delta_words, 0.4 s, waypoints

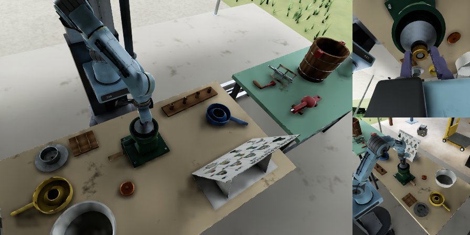R -79 733 543, 0 100 0, 33 1 -94, 36. Base. Camera 973, 7 80 59, 100 -9 0

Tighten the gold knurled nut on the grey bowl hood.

R left 10 near 9 ccw 49 B500500500
